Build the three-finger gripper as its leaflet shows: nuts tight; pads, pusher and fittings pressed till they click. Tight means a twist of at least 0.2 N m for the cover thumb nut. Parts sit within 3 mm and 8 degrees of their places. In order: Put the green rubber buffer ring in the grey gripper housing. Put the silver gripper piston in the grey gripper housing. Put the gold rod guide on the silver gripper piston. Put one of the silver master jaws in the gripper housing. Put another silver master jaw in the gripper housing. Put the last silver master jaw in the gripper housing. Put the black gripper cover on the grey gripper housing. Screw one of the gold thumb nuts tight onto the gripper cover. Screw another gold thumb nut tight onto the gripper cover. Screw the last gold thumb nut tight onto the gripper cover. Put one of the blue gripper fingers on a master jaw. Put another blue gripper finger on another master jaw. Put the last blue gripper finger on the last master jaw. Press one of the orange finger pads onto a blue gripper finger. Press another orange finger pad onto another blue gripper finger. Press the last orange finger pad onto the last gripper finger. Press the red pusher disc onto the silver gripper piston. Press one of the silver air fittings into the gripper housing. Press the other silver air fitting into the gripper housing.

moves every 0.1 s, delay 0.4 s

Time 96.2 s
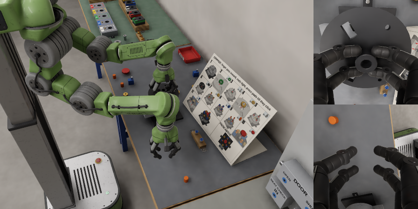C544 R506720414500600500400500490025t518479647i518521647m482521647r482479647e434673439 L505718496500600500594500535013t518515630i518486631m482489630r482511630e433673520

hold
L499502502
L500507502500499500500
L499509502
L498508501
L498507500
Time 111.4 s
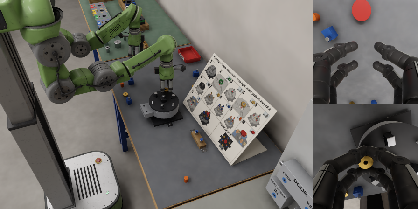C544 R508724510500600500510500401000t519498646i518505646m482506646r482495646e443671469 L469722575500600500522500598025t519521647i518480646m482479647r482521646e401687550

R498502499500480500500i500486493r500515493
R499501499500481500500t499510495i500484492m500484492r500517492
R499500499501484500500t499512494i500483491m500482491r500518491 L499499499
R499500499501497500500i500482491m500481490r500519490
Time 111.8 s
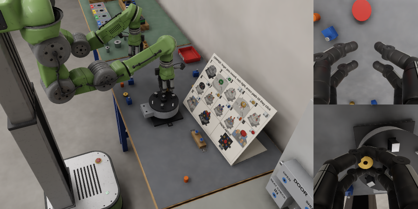C544 R508725510500600499533499406000t519498646i518505646m482506646r482494646e443670469 L469722575500600500522500598025t519521647i518480646m482479647r482521646e401687550

R498499499500514500500
R498499500500533500500
R499500500500547500500i500481490
R499499500500553500500i500482490
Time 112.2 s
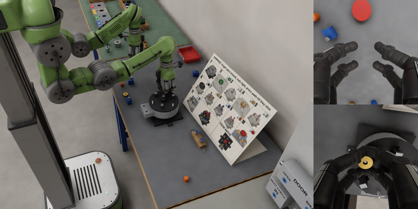C544 R508726510500600500557500418000t519498646i518504646m482505646r482495646e443669468 L469722575500600500522500598025t519521647i518480646m482479647r482521646e401687550

R499499500500554500500
R499499500500553500500
R499499500500553500500
R499499500500554500500
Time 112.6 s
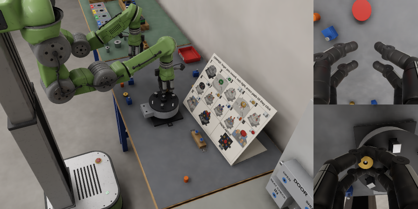C544 R508726510500600500521500402000t519497646i518505646m482505646r482495646e443671469 L469722575500600500522500598025t519521647i518480646m482479647r482521646e401687550

R499499499500554500500e501505501
R499499499500553500500
R499500500500553500500
R499499500500554500500
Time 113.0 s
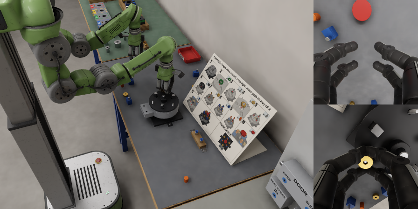C544 R508726510499600500456500410000t519497646i518505646m482505646r482495646e444675469 L469721575501600500522500598025t519521647i518480646m482479647r482521646e401687550

R499499500500554500500
R500499499500553500500
R500499499500553500500
R500500499500554500500
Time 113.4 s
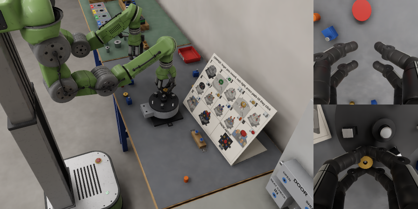C544 R508726510500600501406500466000t519497646i518505646m482505646r482495646e444678469 L469722575500600500522500598025t519521647i518480646m482479647r482521646e401687550

R499500499500554500500
R499500499500553500500i500480490
R499500499500553500500
R499500499500554500500
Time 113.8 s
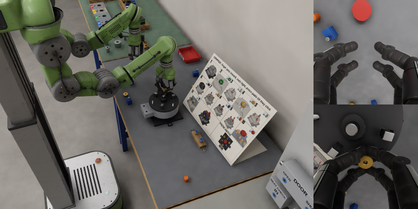C544 R508726510500600501409500541000t519496647i518506646m482505646r482495646e445681470 L469722575500600500522500598025t519521647i518480646m482479647r482521646e401687550

R499500499500554500500
R499500499500553500500
R499499499500553500500
R498500499500553500500
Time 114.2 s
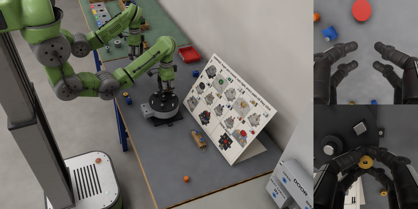C544 R508726511501600500472500596000t519496647i518506646m482505646r482495646e445684470 L469722575500600500522500598025t519521647i518480646m482479647r482521646e401687550

R498500500501553500500
R499500500501554500500e501502500
R499500500500554500500
R498499500500553500500
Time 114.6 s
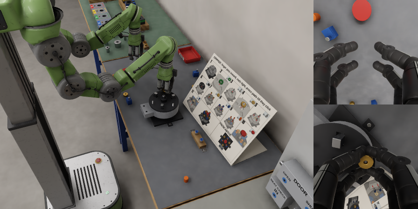C544 R508726510501600500538500592000t519496647i518506646m482504646r482497645e446687471 L469721575501600500522500598025t519521647i518480646m482479647r482521646e401687550

R498499500500551500500
R499500500500541500500
R499500500500528500500
R499499500500514500500
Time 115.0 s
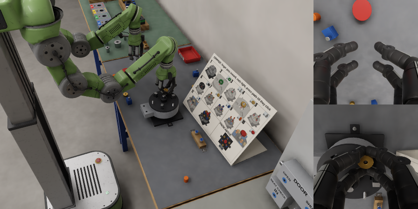C544 R508726510500600500595500531000t519496647i518506646m482504646r482498645e447688471 L469721575501600500522500598025t519521647i518480646m482479647r482521646e401687550

R499499500500505500500
Rt500512494i500483492m500484492r500513494
Rt500511495i500485493m500486493r500511495
R499500500500498500500t500511494i500484492m500485492r500511494
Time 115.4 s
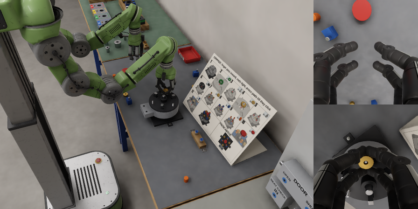C544 R508726510500600500596500473000t519496647i518506646m482505646r482498645e447690471 L469721575501600500522500598025t519521647i518480646m482479647r482521646e401687550

R499500500500491500500t499506496i500490495m500491495r500506496
R499500500500481500500t499496499i500501499m500503499r500495500
R499500500500466500500t499489500i500509500m500511501r500487502
R499499500500453500500t500489500i500510500m500513502r500486502
